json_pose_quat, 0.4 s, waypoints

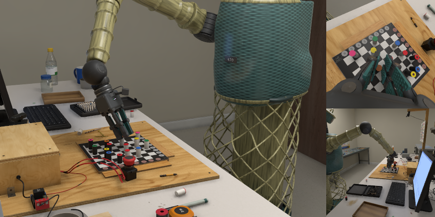R 826 -27 68, -12 48 -87, 97 25 0, 16. Camera 1755 967 562, -72 -63 -29, -66 75 1
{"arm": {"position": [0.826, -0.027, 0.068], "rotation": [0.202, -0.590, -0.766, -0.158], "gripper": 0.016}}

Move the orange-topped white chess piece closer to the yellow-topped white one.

{"arm": {"position": [0.814, -0.026, 0.105], "rotation": [0.211, -0.565, -0.784, -0.148], "gripper": 0.011}}
